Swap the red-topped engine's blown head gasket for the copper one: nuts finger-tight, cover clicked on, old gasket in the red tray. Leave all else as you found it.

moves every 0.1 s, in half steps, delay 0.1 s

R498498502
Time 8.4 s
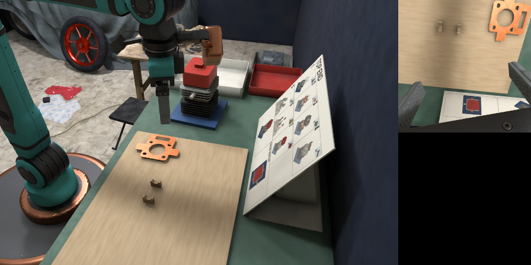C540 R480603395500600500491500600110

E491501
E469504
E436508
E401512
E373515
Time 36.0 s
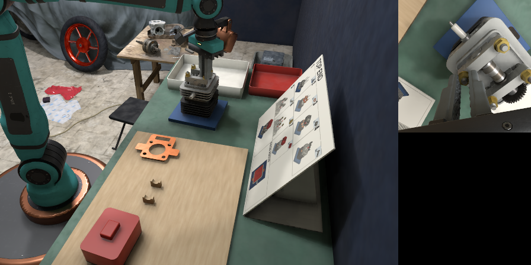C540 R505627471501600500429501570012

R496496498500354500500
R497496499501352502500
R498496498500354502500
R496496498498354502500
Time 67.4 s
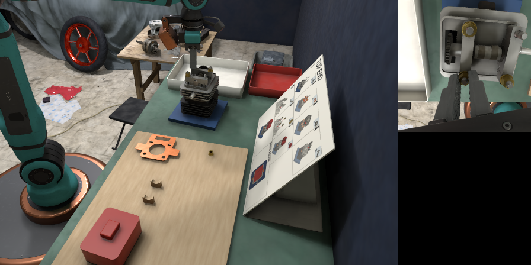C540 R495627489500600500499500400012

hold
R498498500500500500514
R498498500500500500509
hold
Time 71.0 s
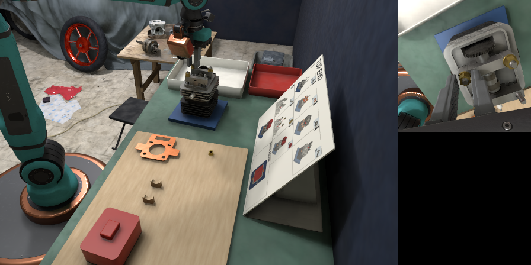C540 R495627490501600500587499451013

hold
R497498499500490500500
R497498499500450500500
R497498499500406500500
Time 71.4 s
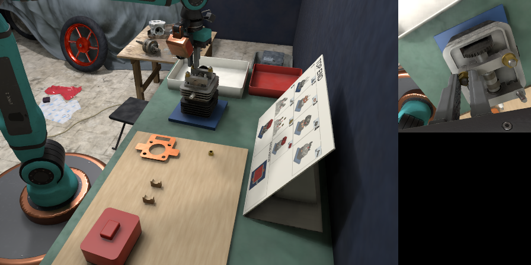C540 R495627490501600500587499450012

R497498499500374500500
R497498499500360500500
R498498498500356500500
R498498500498354500500
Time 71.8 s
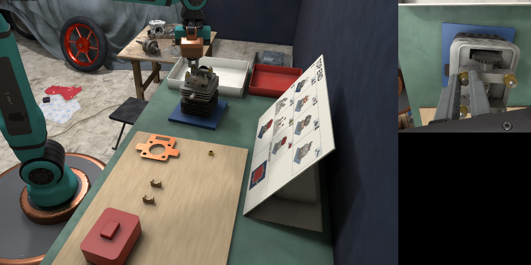C540 R495627490500600500599500516012

R498498499498354499500
R498498499500354500500
R498498499500354500500
R499498498500354500500
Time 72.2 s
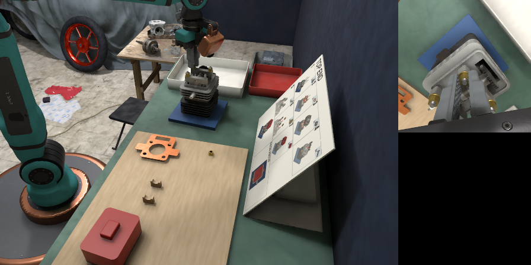C540 R495627490500600500556500583012

R497498499500354500500
R498498499500354500500
R498498500500354500500
R498498500500354500500
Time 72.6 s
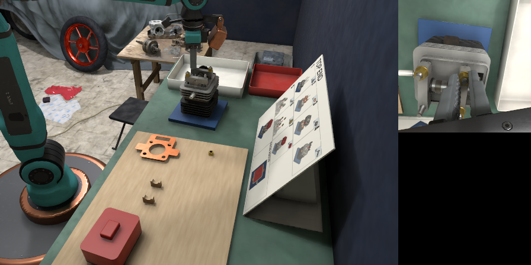C540 R495627489500600500478500598012

R498498499500354500500
R498498499500354500500
R497498500500354500500
R497498500500354500500
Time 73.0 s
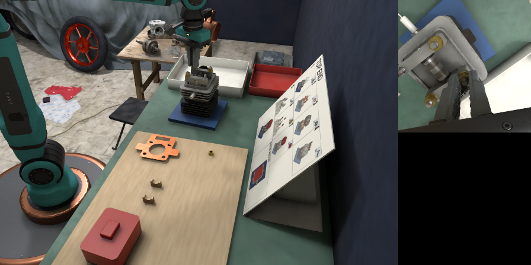C540 R495627489501600500420501560012

R498498501501352502500
R498498500500352502500
R498498500498354502500
R498498500500354500500
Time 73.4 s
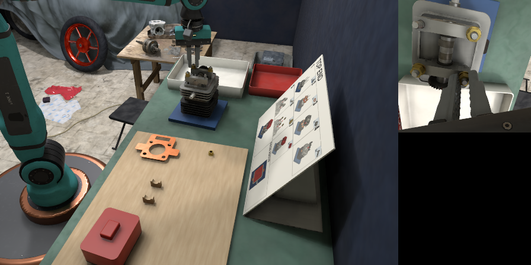C540 R495627489500600500402500483012

R498498499500354500500
R497498501500354500500
R497498500499364501500
R497498499498378501500
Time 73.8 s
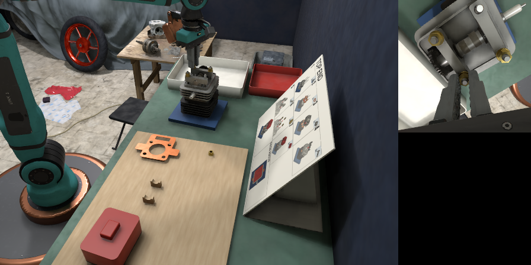C540 R495627489500600500445501417012

R497498499498414501500
R498498500500450500500
hold
hold
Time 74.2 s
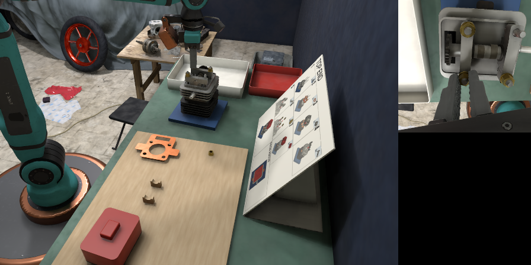C540 R495627489500600500499500400012

hold
hold
R498498500500500500514
R498498500500500500509
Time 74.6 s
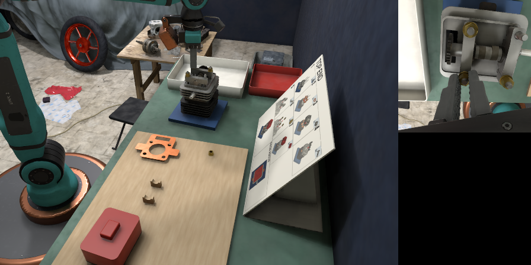C540 R495627489500600500500500400012

hold
hold
R498498498500522500500
R498498498500564500500
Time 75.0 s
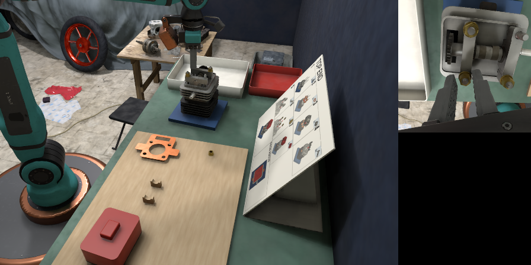C540 R495627490500600500498500400021

R498498498500606500500
R498498500500632500500
R498498501500642500500
R497498499500646500500
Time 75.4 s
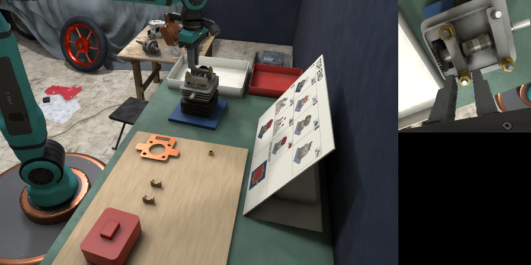C540 R495627490500600500447500415021

R497498500502646499500
R498496499501646498500
R498496499501646498500
R498498499500646500500
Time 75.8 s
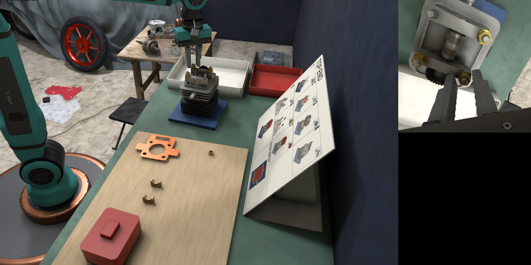C540 R495627490500600500402500480021

R498498500500646500500
R498498498500646500500
R497498499500646500500
R497498499499646498500
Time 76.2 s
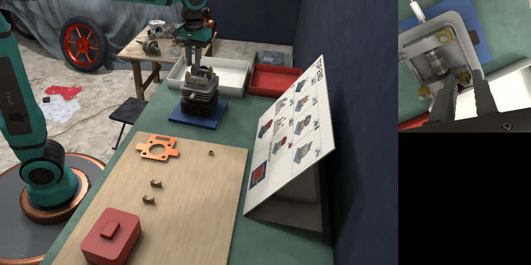C540 R495627489500600500424500565021

R497498500499646498500
R498498499500646500500
R498498499501646498500
R498498500500646498500
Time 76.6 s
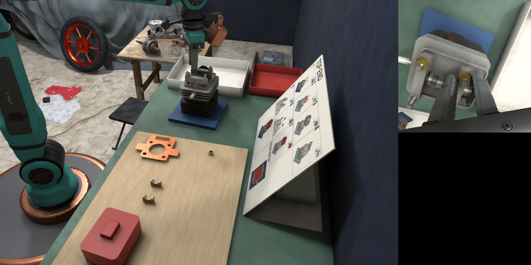C540 R495627489500600500495500600021

R498496500500646500500
R498496500500646500500
R499498498500646500500
R499498498500646500500
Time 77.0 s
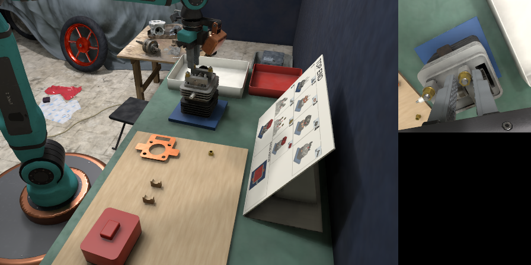C540 R495627490500600500562500579021

R499498499500646500500
R497498501500646500500
R498498499500644500500
R498498500500634500500
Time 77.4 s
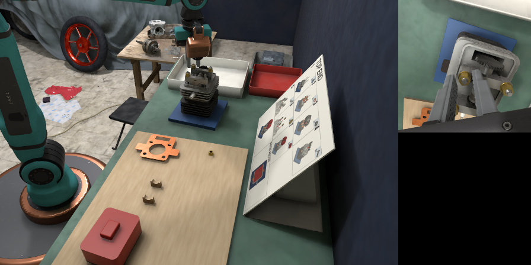C540 R495627489500600500600500509021

R498498500500614500500
R498498500500574500500
R498498501500538500485
hold
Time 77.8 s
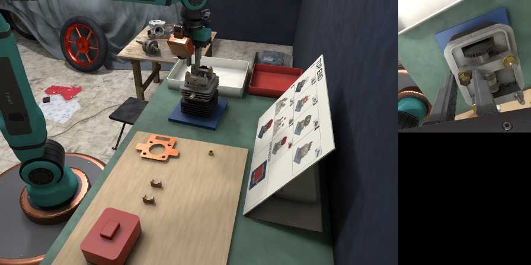C540 R495627490500600500588500452021

hold
hold
hold
hold
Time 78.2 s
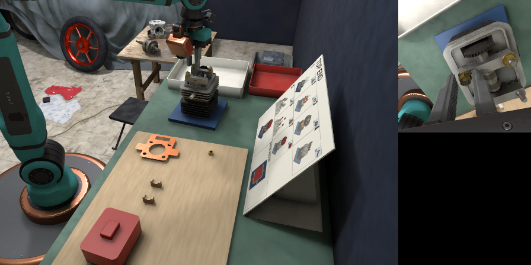C540 R495627490500600500586500450013

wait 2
R497498499500488500500
R497498499500446500500
R497496499500404500500
R497496499500372500500
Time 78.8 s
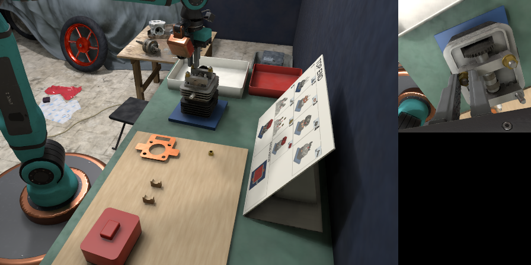C540 R495627490500600500590500456012

R497496499500358500500
R498496498500354500500
R498496498500354500500
R498496499500354500500
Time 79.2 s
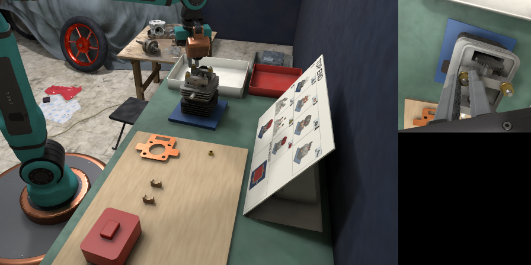C540 R495627490500600500596500528012

R498496499500354500500
R498496499500354500500
R499496498500354500500
R499498498500354500500
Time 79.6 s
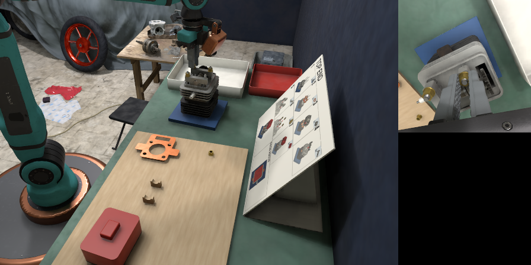C540 R495627490500600500545500589012

R498498501500354500500
R498498500500354500500
R498498500500354500500
R498498499500354500500
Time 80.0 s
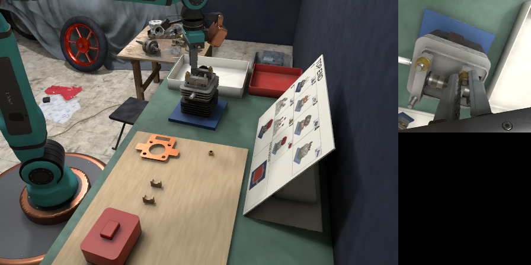C540 R495627489500600499467500594012

R498498499500354500500
R499496499501354501500
R498496501501354502500
R498496501501354502500
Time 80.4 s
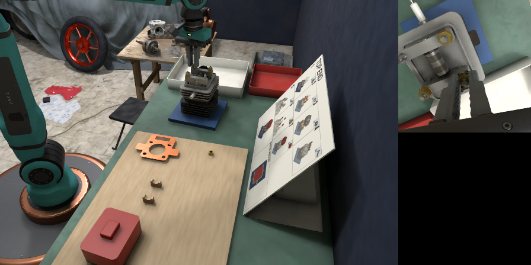C540 R495627489500600500405500531012

R498496500500354500500
R498496500500354500500
R498496500500354500500
R497496501500354500500
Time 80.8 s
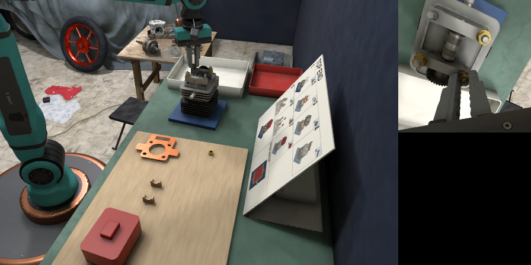C540 R495627489500600500412500452012

R497496501500354500500
R497498500499364501500
R497498499498380501500
R497498499498418501500
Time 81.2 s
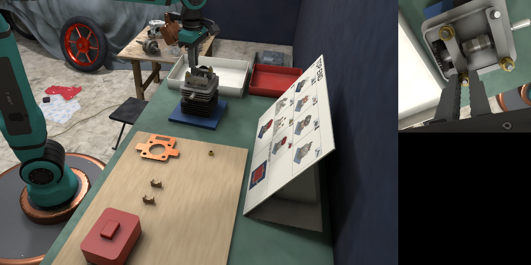C540 R495627489501600500464500407012

R498498500500454500500
hold
hold
hold
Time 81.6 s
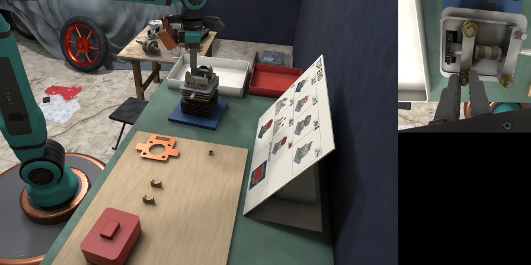C540 R495627489500600500499500400012

hold
R496498500500500500515
R496498500500500500509
hold
hold
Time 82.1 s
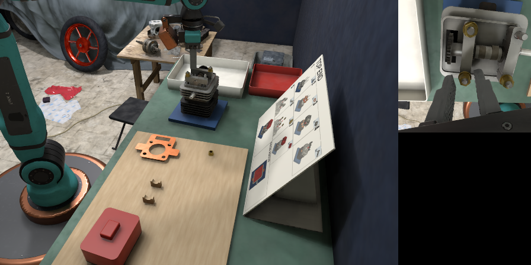C540 R495627490500600500500500400024

R500498498500524500500
R500498498500568500500
R498496498500610500500
R498496500500634500500
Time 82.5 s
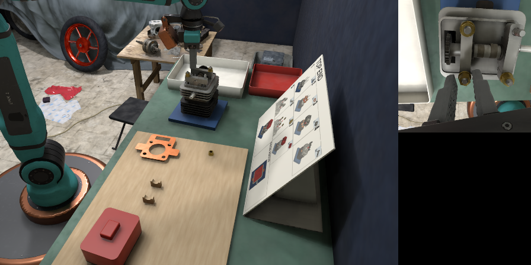C540 R495627489500600500481500402021

R498496501500644500500
R497498499502646499500
R499498498502646499500
R498498499501646498500
